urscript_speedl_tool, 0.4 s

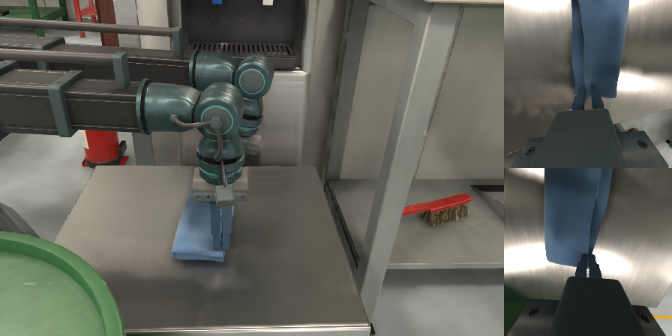R -38 454 504, 0 100 0, 100 0 4, 4. L -43 448 657, -23 97 -1, -97 -23 -5, 11. Camera 909, 2 52 85, 100 -3 0

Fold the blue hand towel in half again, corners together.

speedl(in_tool([0.000, 0.000, 0.000, 0.00, 0.00, 0.00]), a=5) # right
rq_move(233) # right
speedl(in_tool([0.000, 0.001, 0.000, 0.00, 0.00, 0.00]), a=5) # left
rq_move(235) # left
